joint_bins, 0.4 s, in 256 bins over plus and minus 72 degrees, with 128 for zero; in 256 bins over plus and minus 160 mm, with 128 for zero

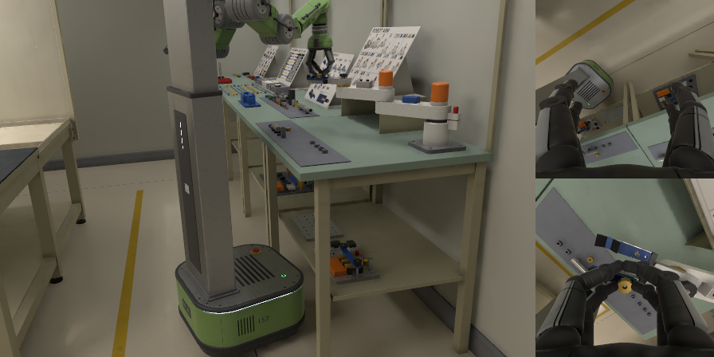R joints -29 -35 86 61 129 137 -151, 406 -12 1018, 7 5 -100, 62 -78 0, 0, tips 18 -8 143, 18 3 141, -18 16 146, -18 -17 146. L joints 100 -23 58 83 105 165 -128, 22 539 992, 0 0 -100, 68 73 0, 126, tips 18 74 147, 18 -74 147, -18 -74 147, -18 74 147. Torso joints 817. Base. Camera -643 -1604 1196, 42 85 -30, 89 -46 -4

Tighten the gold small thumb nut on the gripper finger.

128 131 122 134 121 132 163 0 128 128 128 128 128 128 128 128 128 128 128 128 128 128 128 128 128 128 128 255 128 128 128 128 128 128 128 128 128 128 128 128 128 128 128 128
